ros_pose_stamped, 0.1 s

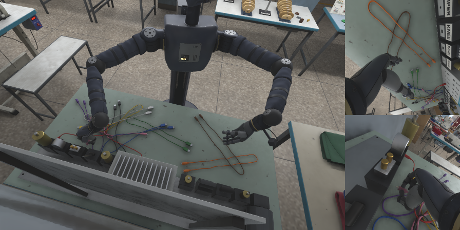R 553 -565 29, 21 -7 -98, -30 -95 0, 1, tips 18 34 107, 19 54 109, 7 45 62, -10 43 56, -21 42 51. L 605 138 153, -5 -94 -34, -2 -34 94, 96, tips 15 12 123, 21 -106 124, 4 -106 125, -13 -107 122, -28 -104 102. Base. Camera 954 -179 862, -57 8 -82, 6 100 5
right_pose: {position: {x: 0.5531, y: -0.5652, z: 0.0292}, orientation: {x: 0.982, y: -0.152, z: 0.108, w: 0.018}}
right_gripper: {position: 0.0006}
right_thumb: {thumb_x: 0.0179, thumb_y: 0.0340, thumb_z: 0.1069}
right_index: {index_x: 0.0186, index_y: 0.0541, index_z: 0.1094}
right_middle: {middle_x: 0.0066, middle_y: 0.0452, middle_z: 0.0622}
right_ring: {ring_x: -0.0100, ring_y: 0.0431, ring_z: 0.0559}
right_little: {little_x: -0.0215, little_y: 0.0416, little_z: 0.0510}
left_pose: {position: {x: 0.6055, y: 0.1381, z: 0.1533}, orientation: {x: 0.819, y: -0.023, z: -0.016, w: 0.573}}
left_gripper: {position: 0.0960}
left_thumb: {thumb_x: 0.0151, thumb_y: 0.0120, thumb_z: 0.1231}
left_index: {index_x: 0.0211, index_y: -0.1057, index_z: 0.1242}
left_middle: {middle_x: 0.0040, middle_y: -0.1062, middle_z: 0.1253}
left_ring: {ring_x: -0.0126, ring_y: -0.1069, ring_z: 0.1216}
left_little: {little_x: -0.0282, little_y: -0.1044, little_z: 0.1022}
base: {forward: 0.0000, left: 0.0000, turn_left: 0.000}

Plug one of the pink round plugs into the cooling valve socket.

right_pose: {position: {x: 0.5547, y: -0.5654, z: 0.0290}, orientation: {x: 0.982, y: -0.151, z: 0.108, w: 0.018}}
right_gripper: {position: 0.0001}
right_thumb: {thumb_x: 0.0200, thumb_y: 0.0540, thumb_z: 0.0948}
right_index: {index_x: 0.0236, index_y: 0.0333, index_z: 0.0941}
right_middle: {middle_x: 0.0066, middle_y: 0.0443, middle_z: 0.0628}
right_ring: {ring_x: -0.0103, ring_y: 0.0426, ring_z: 0.0560}
right_little: {little_x: -0.0208, little_y: 0.0407, little_z: 0.0518}
left_pose: {position: {x: 0.6056, y: 0.1381, z: 0.1532}, orientation: {x: 0.819, y: -0.023, z: -0.016, w: 0.573}}
left_thumb: {thumb_x: 0.0150, thumb_y: 0.0120, thumb_z: 0.1231}
